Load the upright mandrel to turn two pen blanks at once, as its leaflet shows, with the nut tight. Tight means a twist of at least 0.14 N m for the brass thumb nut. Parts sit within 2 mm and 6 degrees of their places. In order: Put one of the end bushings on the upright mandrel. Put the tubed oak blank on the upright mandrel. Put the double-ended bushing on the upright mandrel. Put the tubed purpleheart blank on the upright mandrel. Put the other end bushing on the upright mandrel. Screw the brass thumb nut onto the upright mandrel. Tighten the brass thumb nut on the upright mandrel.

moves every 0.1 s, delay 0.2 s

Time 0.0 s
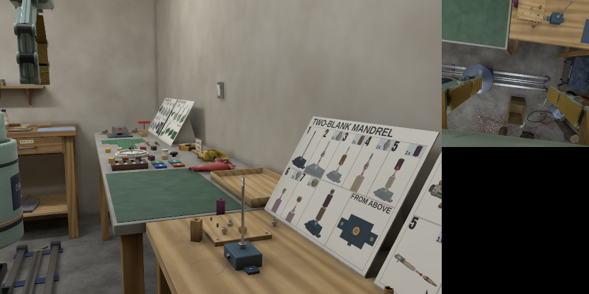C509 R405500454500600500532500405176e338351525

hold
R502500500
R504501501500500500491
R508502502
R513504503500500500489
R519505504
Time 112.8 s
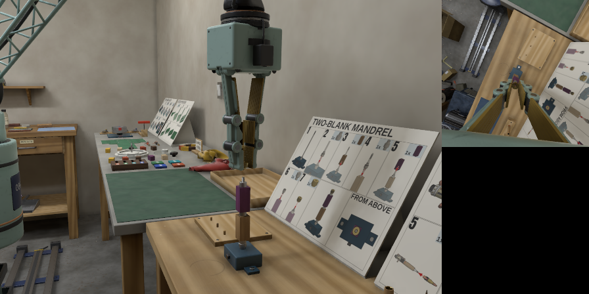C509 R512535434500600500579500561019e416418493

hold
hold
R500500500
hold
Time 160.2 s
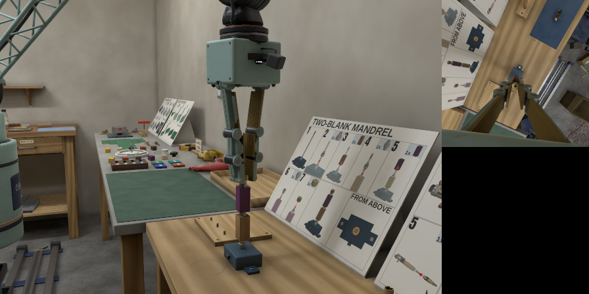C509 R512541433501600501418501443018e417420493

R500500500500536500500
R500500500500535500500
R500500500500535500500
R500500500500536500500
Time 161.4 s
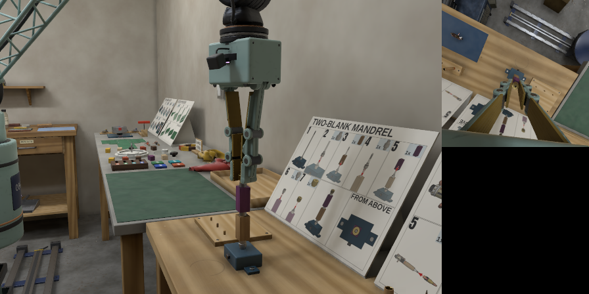C509 R512541433501600499450501586018e417419493

R500500500500535500500
R500500500500525500500
R500500500500511500500
hold
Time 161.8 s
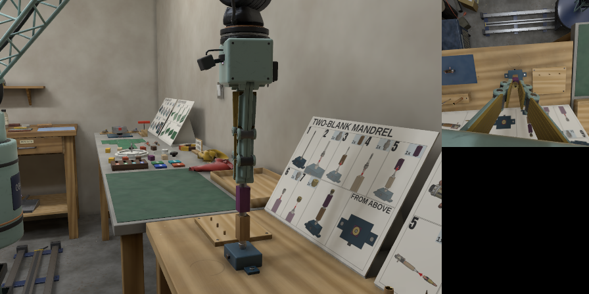C509 R512541433500600499492501600018e417420493

hold
R500500500500500500514
R500500500500500500512
hold
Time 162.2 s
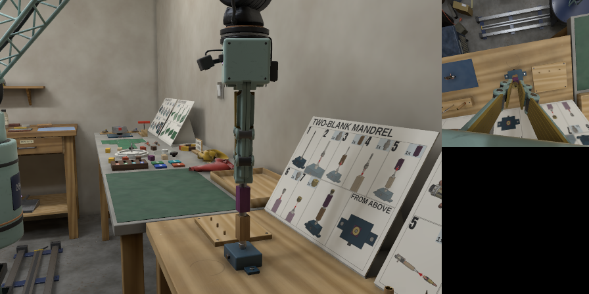C509 R512541433500600499497501600018e417420493

hold
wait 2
R500500500500496500500
R500500500500483500500
R500500500500470500500
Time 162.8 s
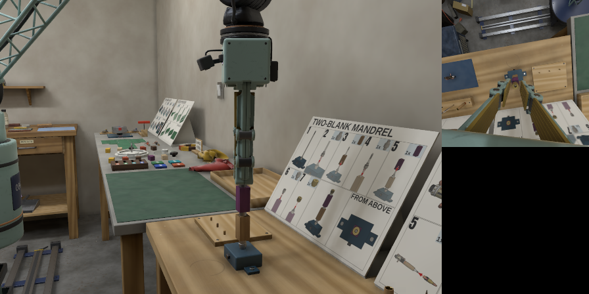C509 R512541433500600499496501600031e417420493

R500500500500464500500
R500500500500464500500
R500500500500464500500
R500500500500465500500
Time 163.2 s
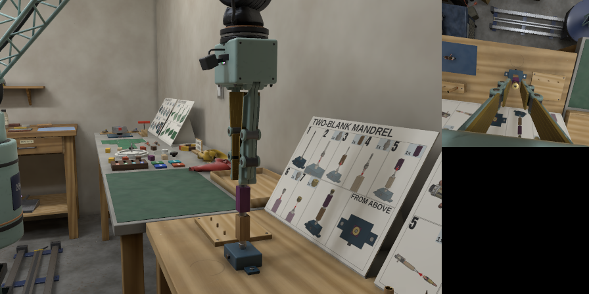C509 R512541433500600500455501589031e417420493

R500500500500465500500
R500500500500464500500
R501500500500464500500
R501500500500464500500
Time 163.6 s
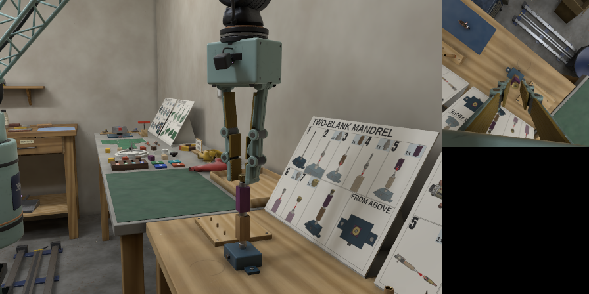C509 R512541433501600500416501555031e417419493

R500500500500464500500
R499500500500465500500
R500500500500465500500
R500500500500464500500
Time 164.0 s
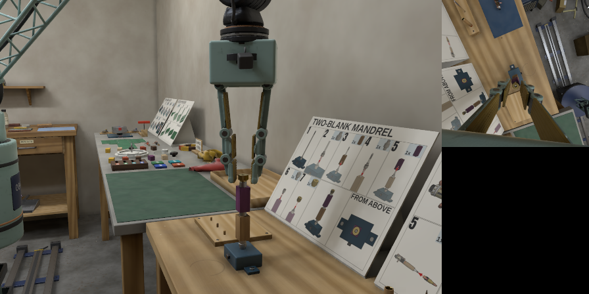C509 R512541433501600500401501511031e417420493

R500500500500464500500
R500500500500465500500
R501500500500465500500
R500500500500464500500
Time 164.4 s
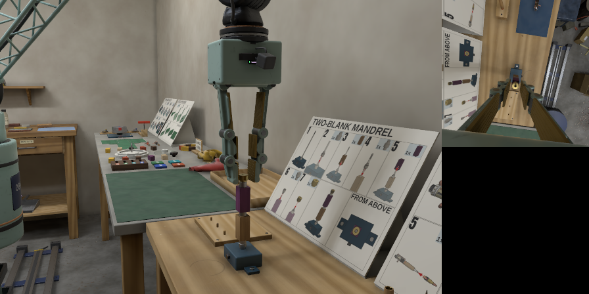C509 R512541433501600500411501454031e417420493

R500500500500464500500
R500500500500464500500
R500500500500465500500
R499500500500465500500
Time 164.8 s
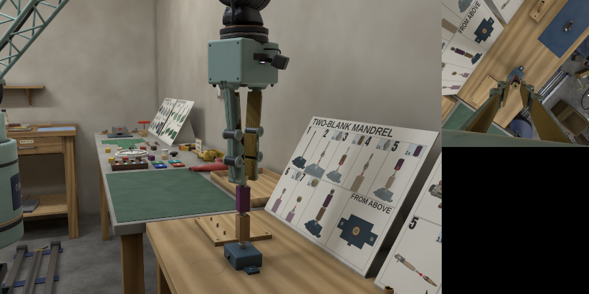C509 R512541434500600501441501419031e417420493

R499500499500465500500
R500500500500471500500
R500500500500485500500
hold
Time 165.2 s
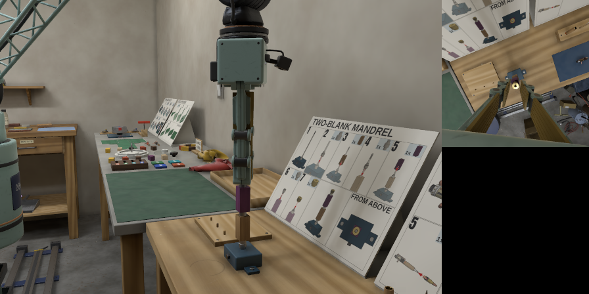C509 R512541433500600501490501401031e417420493

R500500500500500500500
hold
hold
hold
R500500500500500500470
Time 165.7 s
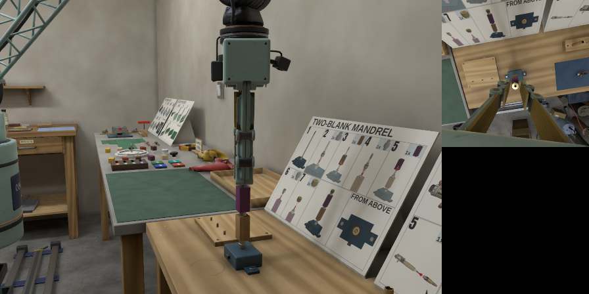C509 R512541434500600501503501400031e417420493

hold
hold
hold
hold
hold
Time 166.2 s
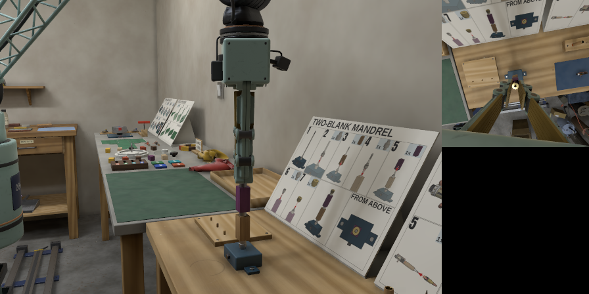C509 R512541434500600501503501400019e417420493

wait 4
R500500500500507500500
R500500500500521500500
R500500500500531500500
R500500500500535500500
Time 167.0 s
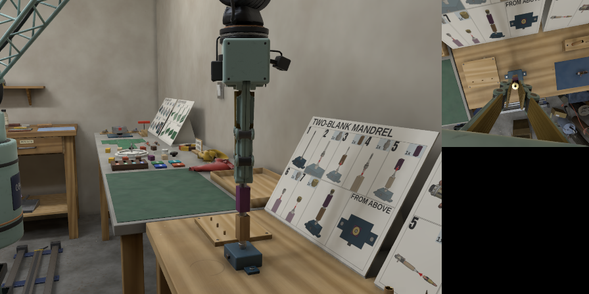C509 R512541434500600501496501400018e417420493

R500500500500536500500
R500500500500536500500
R500500500500536500500
R500500500500535500500
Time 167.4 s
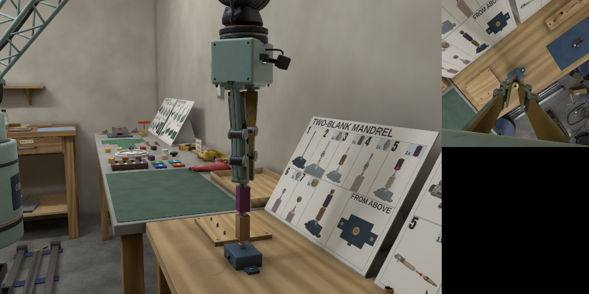C509 R512541433501600501447501415018e416419493

R500500500500536500500
R500500500500536500500
R500500500501536500500
R500500500501535500500
